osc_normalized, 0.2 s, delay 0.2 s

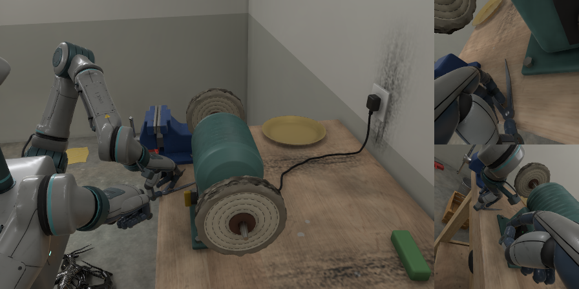R 340 -164 985, 13 16 -98, 50 84 21, 0, tips 33 78 95, 29 110 115, 5 29 74, -8 26 68, -19 29 65. L 395 77 877, -2 3 -100, -75 -67 -1, 11, tips 17 -26 104, 18 -69 105, 6 -36 86, -9 -31 78, -18 -33 70. Camera 451 -680 1444, 9 86 -50, 99 -12 -3

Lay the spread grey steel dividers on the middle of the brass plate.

[0.000, 0.000, 0.000, 0.000, 0.000, 0.000, 1.00, 0.000, 0.000, 0.000, 0.000, 0.000, 0.000, 0.000, 0.000, 0.000, 0.000, 0.000, 0.000, 0.000, 0.000, 0.000, 0.000, 0.000, 0.000, 0.000, 0.000, 0.000, 0.87, 0.000, 0.025, 0.001, 0.001, 0.013, -0.002, 0.000, 0.000, 0.000, 0.000, 0.000, 0.000, 0.000, 0.000, 0.000]
